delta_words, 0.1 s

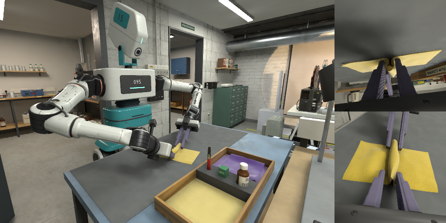R 6 344 684, 38 57 73, 89 0 -46, 24. L 59 344 783, -38 57 -73, 89 0 -46, 22. Base. Camera 364, 0 20 98, 100 1 0

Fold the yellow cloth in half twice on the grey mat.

R down 3 near 1 tipaway 0 close 1 L down 3 away 1 tipaway 0 close 1 B500500500
